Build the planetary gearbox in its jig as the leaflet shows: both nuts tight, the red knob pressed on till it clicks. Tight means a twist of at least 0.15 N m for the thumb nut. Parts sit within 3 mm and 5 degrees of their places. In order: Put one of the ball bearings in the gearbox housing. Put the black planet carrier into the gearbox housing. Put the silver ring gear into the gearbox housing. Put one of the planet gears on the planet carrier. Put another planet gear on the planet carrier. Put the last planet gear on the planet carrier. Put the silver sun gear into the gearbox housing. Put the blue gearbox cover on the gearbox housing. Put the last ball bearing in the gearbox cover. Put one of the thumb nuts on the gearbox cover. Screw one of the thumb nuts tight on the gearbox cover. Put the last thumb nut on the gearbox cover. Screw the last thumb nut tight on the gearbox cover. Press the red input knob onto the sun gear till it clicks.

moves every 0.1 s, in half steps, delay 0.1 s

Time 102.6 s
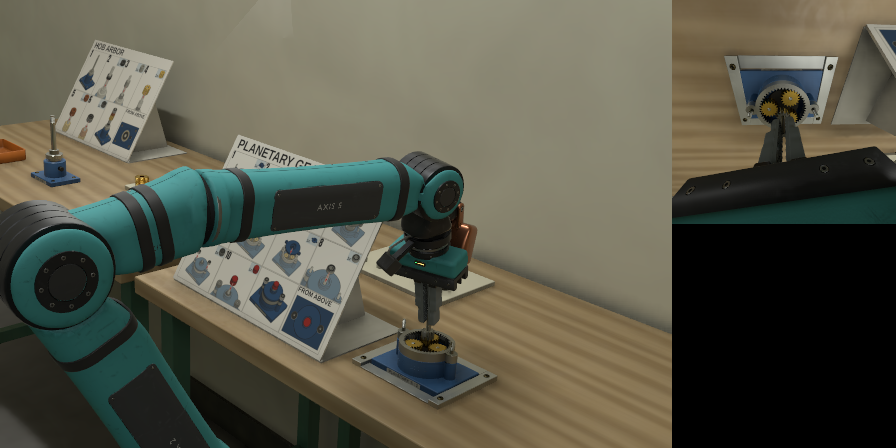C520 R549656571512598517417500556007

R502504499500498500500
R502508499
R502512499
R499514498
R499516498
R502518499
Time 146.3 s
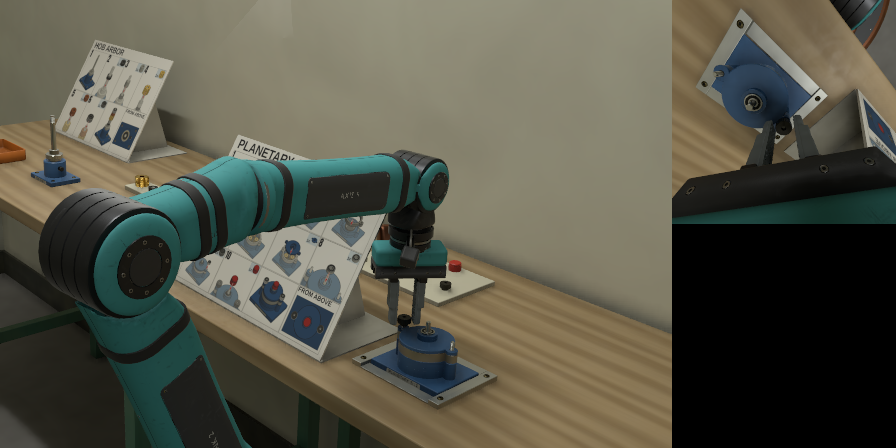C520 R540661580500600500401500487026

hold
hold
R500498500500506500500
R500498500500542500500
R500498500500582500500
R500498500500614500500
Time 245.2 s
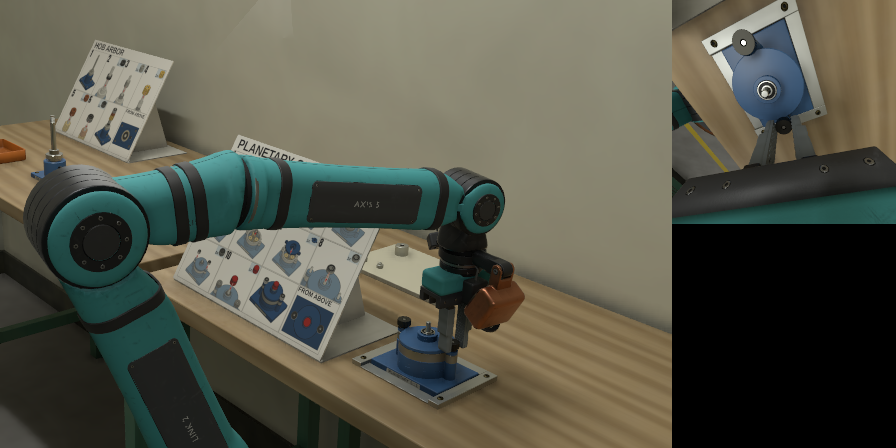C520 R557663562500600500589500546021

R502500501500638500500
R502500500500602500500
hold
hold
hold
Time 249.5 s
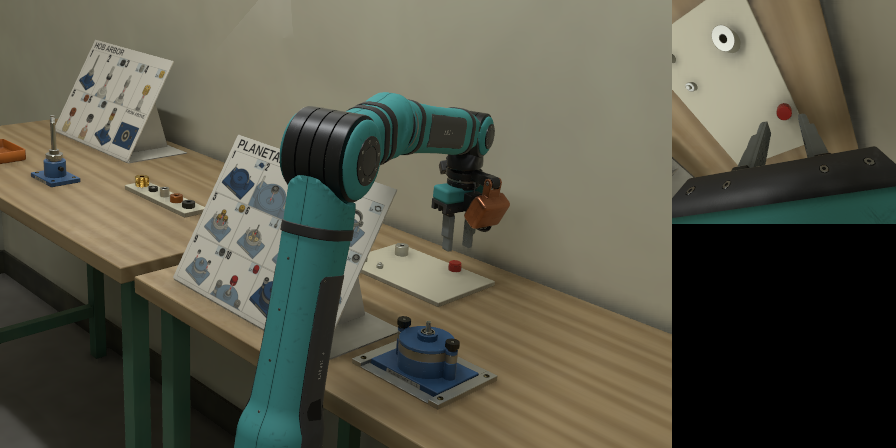C520 R574665674500600500586500551040

hold
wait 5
R497496498
hold
hold
R498516496
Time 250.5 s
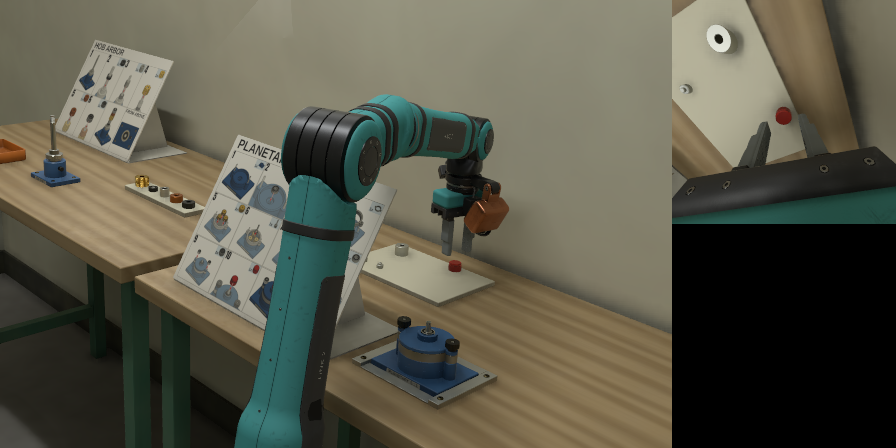C520 R574667674500600500586500551040

R498534496
R498544496
R498540496
R499524497
hold
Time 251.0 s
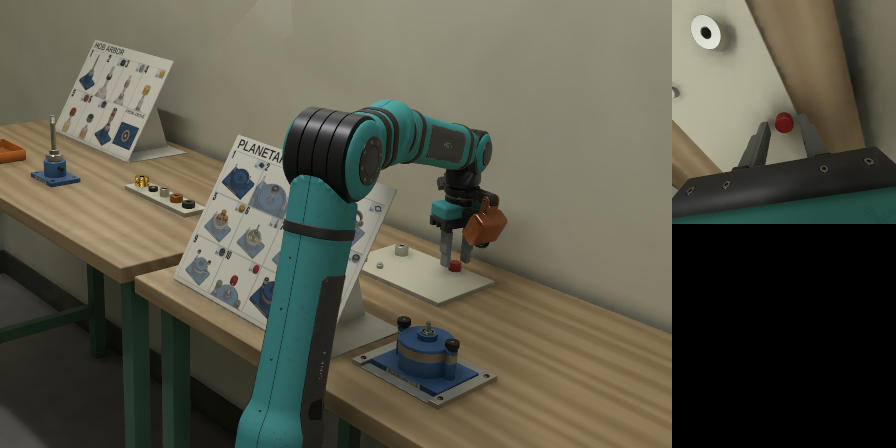C520 R574673674500600500586500551040

hold
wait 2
R498496499500500500477
hold
hold
R498498496
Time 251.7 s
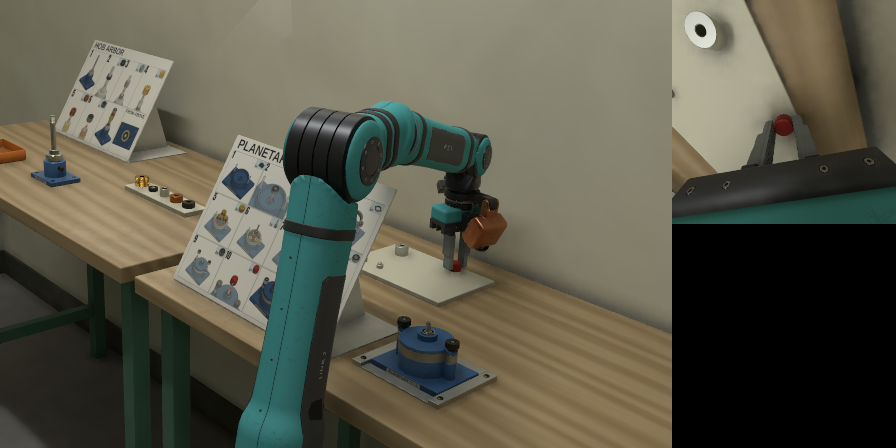C520 R574674674500600500586500551025

R498484496
R499462497
R499436497
R499418497
R498412492
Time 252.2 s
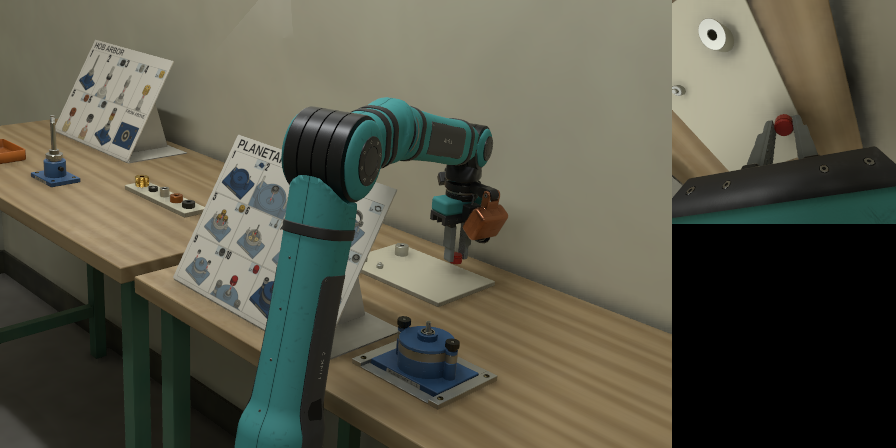C520 R574669674500600500586500551025

R495412481503500499500
R494424452504500498500
R489440414506500494500
R485460381507500492500
R483474361508500491500
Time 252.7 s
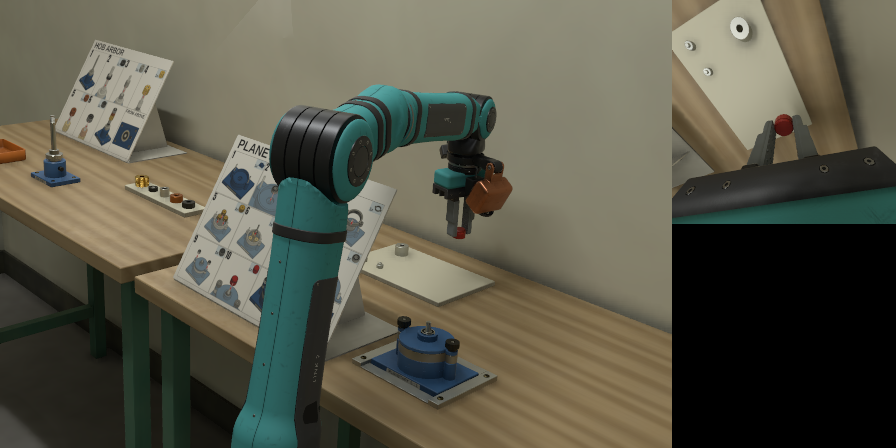C520 R573654666502600502586497551025

R480482353508500491500
R482486352507500488500
R480486351507500488500
R480486350507500488500
R480486351509500489500
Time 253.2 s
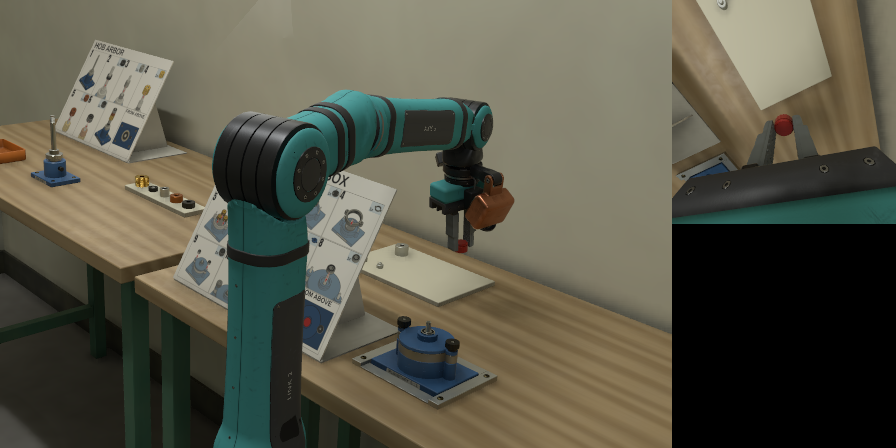C520 R570651637509599508585488551025

R480488350509500489500
R480488351508500491500
R480488351506500490500
R477486351506500490500
R475488350
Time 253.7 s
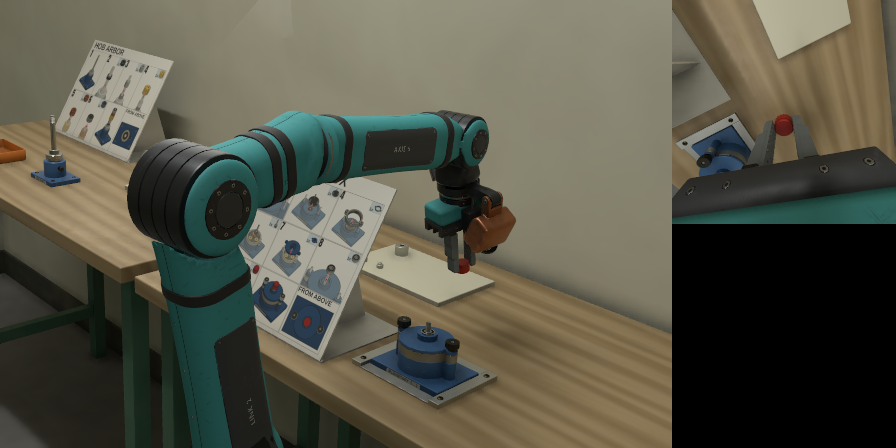C520 R566649607516598514584479550025

R463490355498502499500
R446494361488502512500
R430498375480500523500
R420504391473500530500
R432514418474500529500
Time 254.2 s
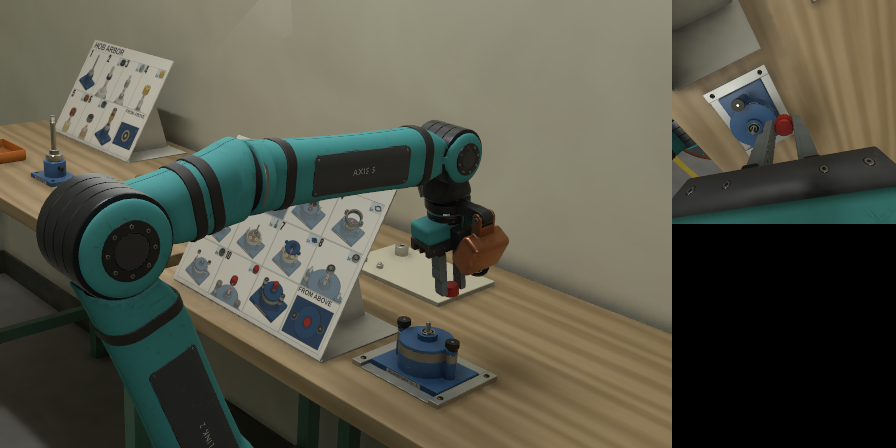C520 R556647579511599510585485550025

R453532449481500521500
R478536475
hold
R499512497
hold
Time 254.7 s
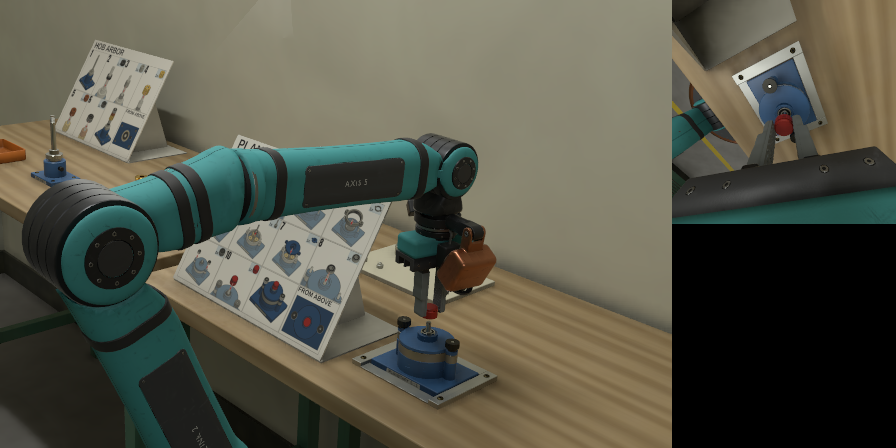C520 R549653571500600500586500551025

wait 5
R503500499
hold
hold
hold
hold
R501504498
R501510498
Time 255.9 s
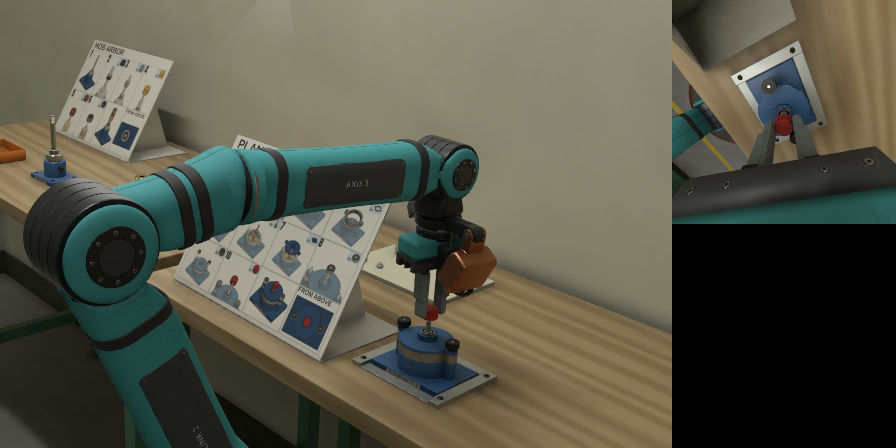C520 R549653571500600500586500551025

R500514500
R500514500
R500516500
R501518498
R501518498
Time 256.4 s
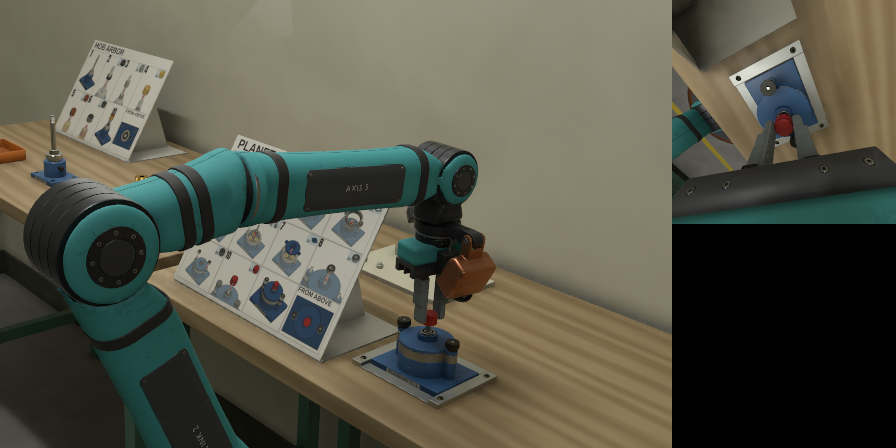C520 R549656571500600500586500551025

R501516498
R501516498
R501518498
hold
hold
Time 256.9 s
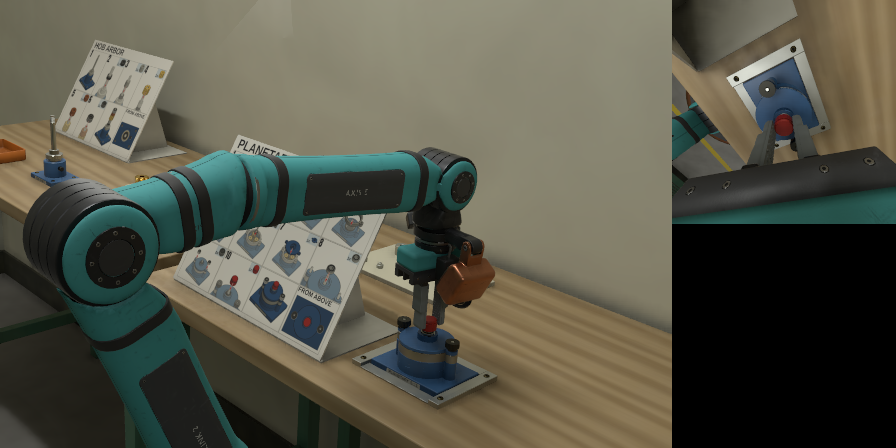C520 R549658571500600500586500551025

hold
R501508498
R501502498
R501496498
R501490498
hold
R501490498
hold
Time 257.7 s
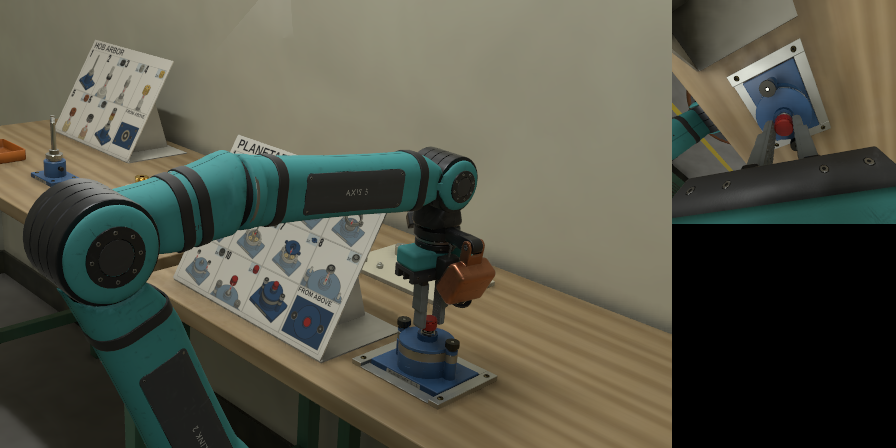C520 R549658571500600500586500551025

hold
R501496498
R501500498
hold
R501502498
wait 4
R500498500500500500511
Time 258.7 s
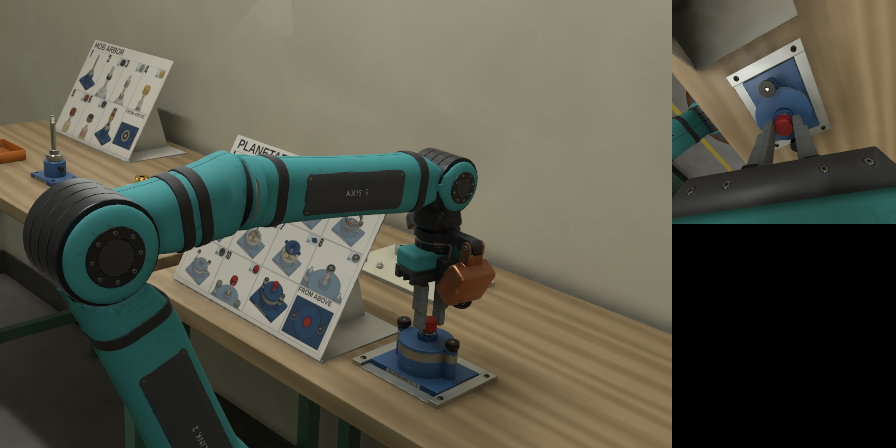C520 R549658571500600500586500551025

hold
hold
hold
R501488498
R501466498
R498444496503500499500
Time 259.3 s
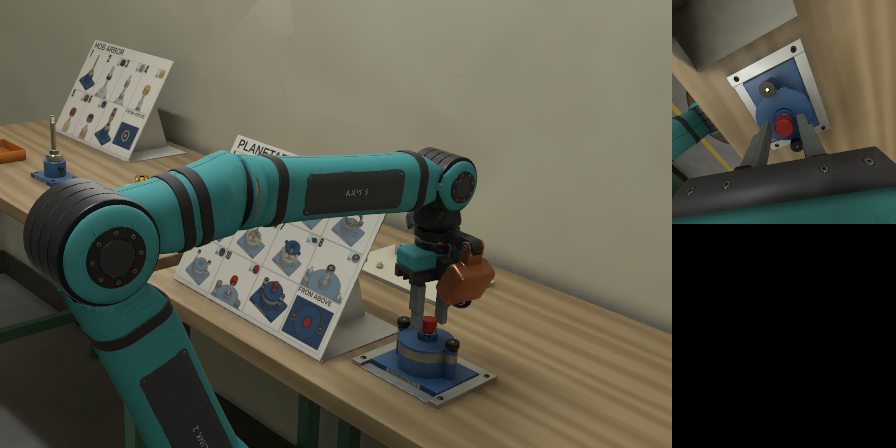C520 R549658571500600500586500551036

R493430491505500496500
R482422483513500487500
R468418472519500476500
R459420464525500470500
R455426462525500470500
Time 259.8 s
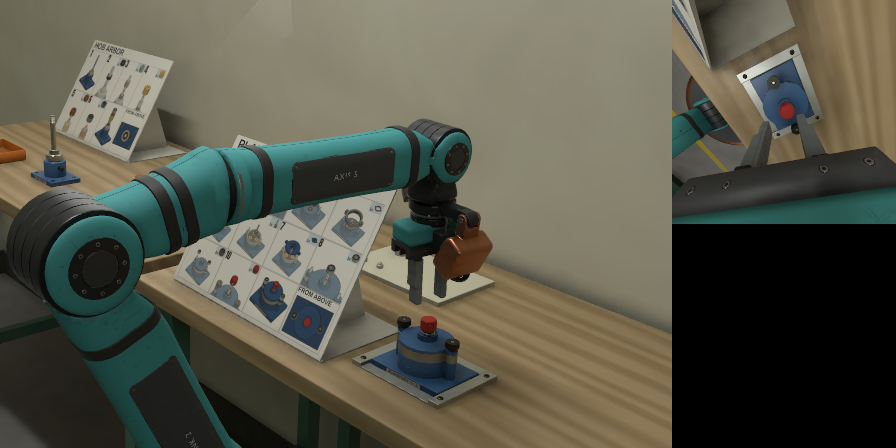C520 R547645569506600505586492551036

R466444471520500475500
R481466482
hold
hold
hold
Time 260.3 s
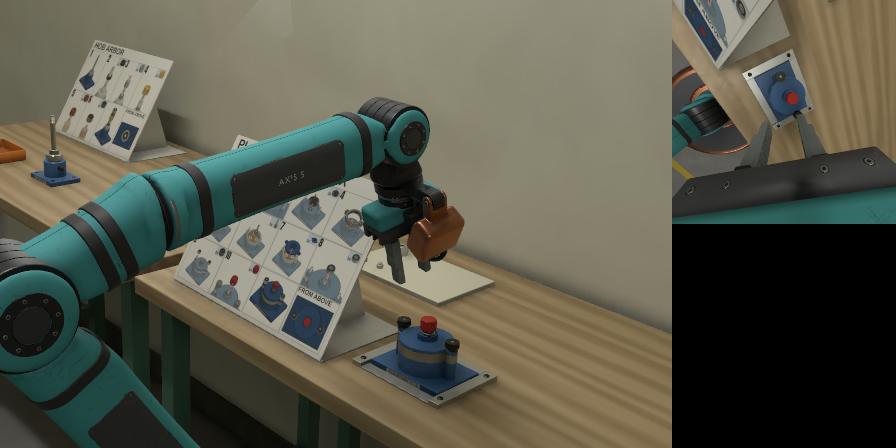C520 R540634564521596517583473549036

hold
hold
hold
hold
hold
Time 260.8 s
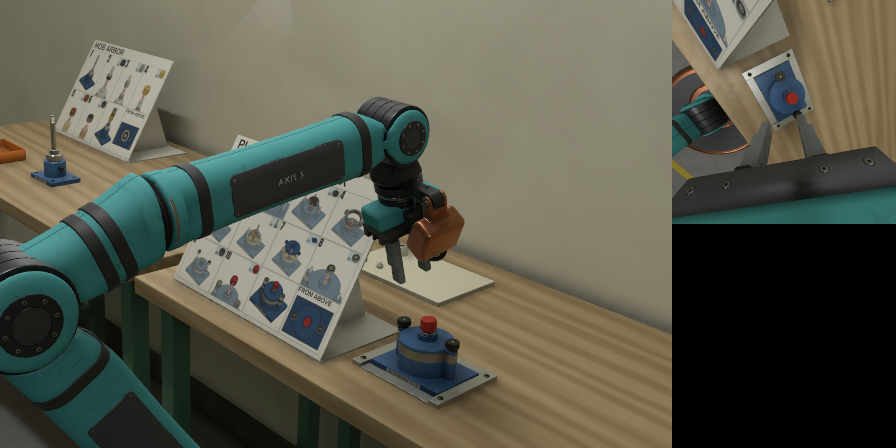C520 R540634564522596517583473549036

hold
hold
hold
hold
hold
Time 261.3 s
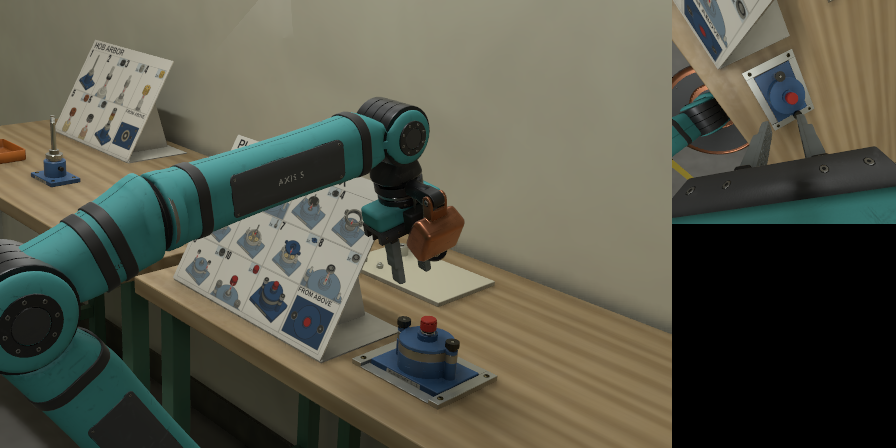C520 R540634564522596517583473549036

done
